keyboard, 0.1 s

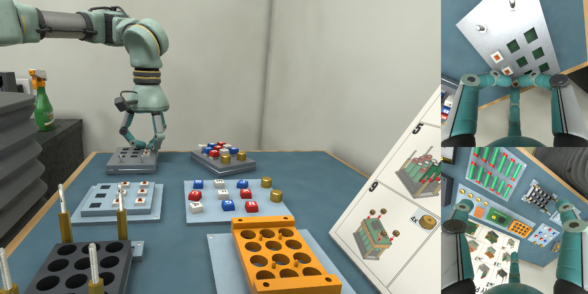R -57 -51 130, 0 100 0, -15 0 99, 142, tips 0 -82 147, 71 41 147, -71 41 147. L -160 203 654, 0 100 0, -99 0 -15, 13, tips 0 15 132, 13 -7 132, -13 -7 132. Camera 1025, 1 28 96, 100 -4 0

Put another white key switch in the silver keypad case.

L> f1 s1 x13
